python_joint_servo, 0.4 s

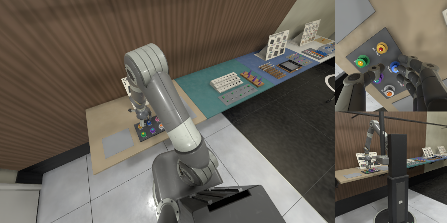R joints -26 38 -4 115 -3 31 36, 505 183 73, 0 0 -100, 90 -43 0, 33, tips 0 -29 176, 30 27 178, 0 27 178, -30 27 178. Torso joints 862. Base. Camera 9 137 871, 55 -16 -82, -28 -96 0
arm.servo_j([-0.455, 0.655, -0.072, 2.014, -0.055, 0.549, 0.625])
arm.gripper.move(0.033)
arm.move_thumb(0.000, -0.029, 0.176)
arm.move_index(0.030, 0.027, 0.178)
arm.move_middle(0.000, 0.027, 0.178)
arm.move_ring(-0.030, 0.027, 0.178)
torso.move(0.862)
base.move(0.000, 0.000, 0.000)

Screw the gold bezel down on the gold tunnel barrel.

arm.servo_j([-0.323, 0.667, 0.149, 1.993, -0.335, 0.570, -0.017])
arm.gripper.move(0.034)
